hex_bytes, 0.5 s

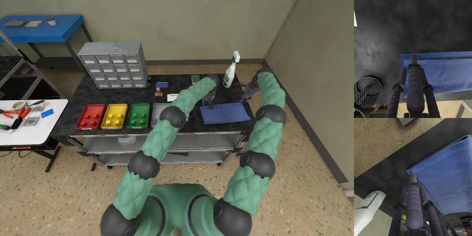R 471 717 663, -2 98 18, 8 18 -98, 32. L 202 717 637, 8 96 25, 81 -21 55, 32. Camera 790, 0 82 57, 100 0 0

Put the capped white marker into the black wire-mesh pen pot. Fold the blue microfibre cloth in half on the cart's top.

8017F1795800800800AFD80E81978A800800800AF4
